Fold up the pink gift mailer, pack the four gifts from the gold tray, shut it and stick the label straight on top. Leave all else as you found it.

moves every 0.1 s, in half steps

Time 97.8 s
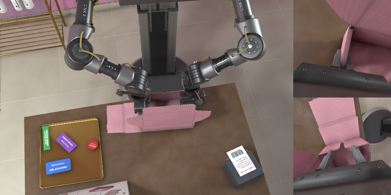C563 R479878428500600499497501600058e426780439 L537892426503591458400500493010e590796453

L500528498500500500500
L499528496
L501528496
hold
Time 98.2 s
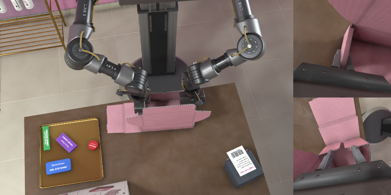C563 R479878428500600499497501600058e427781439 L537893427503592461400500493010e590796453

hold
hold
hold
R494506501500490500500 L502514489492502499514
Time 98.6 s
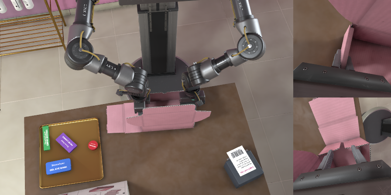C563 R479878428500600499496501600058e427781439 L537893427503592461400500493010e590796453

R492492503498478498500 L502502486492504499500
R493480505497472496500 L502494486
R497468505495472495500 L502490489492502499476
R499462506495472495500 L502490498
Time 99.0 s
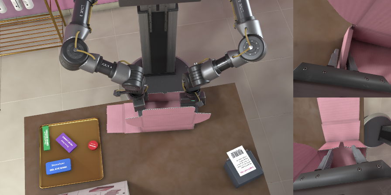C563 R477874428503600497479504598059e423777439 L538892425502591459400500494024e591795453

R495462509495470495487
R482462503491468493500 L498498502498500500500
R467464496488466492475
R458462491486466490500
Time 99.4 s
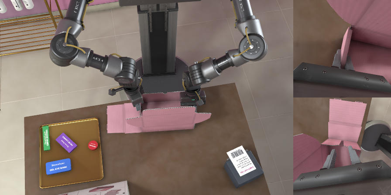C563 R474866429509599491458512590034e414772439 L538891425502591458400500494009e591795453

R456460491486466490482
R458458493484466491500 L500500500501500504500
R461458495486464490488 L502500500499500508500
R460462493486464490500e421472534 L504500501500500512500
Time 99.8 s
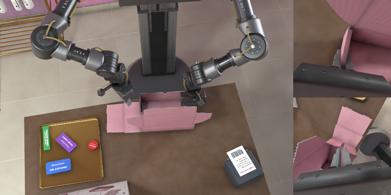C563 R465857427518597485439523575008e399766444 L537891425499591458400497494009e593795454

R458468491486464490492 L504500501500500512500
R456478493484466493500 L504500501500500514500
R457488495483466495500 L500500500498500514500
R458496491482468499500 L502500502498500514500
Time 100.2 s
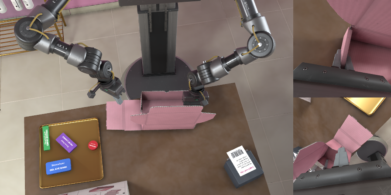C563 R457853426527594480424534556000e384763452 L538891425491590457401488495009e599795456

R459502489480468503500 L502498502500500514500
R459508487479470506500 L504498501500500512500
R459512487477470508500 L502500500498500511500
R457516485475470508500 L500500500498500511500
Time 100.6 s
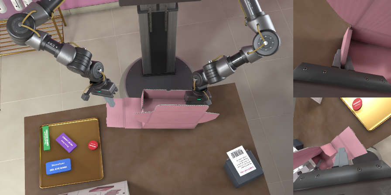C563 R449855423528592472413537533000e376765459 L539891425485589457402480495009e605795458

R455518485475468506500 L500500500499500508500
R455518487477468506500
R455516485477468506500
R457516485477470508500
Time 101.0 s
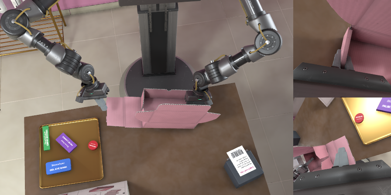C563 R440858420531588464407536507000e368768467 L539891425482588457403478495009e607795459

R459514487479472508500
R474508492485480505500e480500524
Re492496510
R500500500
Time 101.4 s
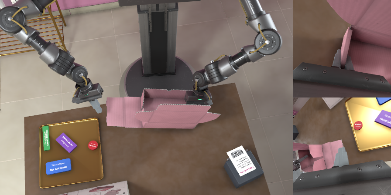C563 R435860418533585460406534494000e364769472 L539891425482588457403478495009e607795459

hold
hold
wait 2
L501498504
hold
